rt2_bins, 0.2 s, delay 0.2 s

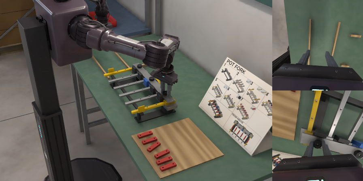R 445 -263 105, 0 1 -100, -27 96 0, 29. L 396 369 149, 0 0 -100, 100 -9 0, 54. Base. Camera -396 -1476 1084, 40 73 -55, 87 -50 -3

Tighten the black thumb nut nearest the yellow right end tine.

0 128 128 129 128 128 131 154 128 128 128 128 128 128 131 128 128 128
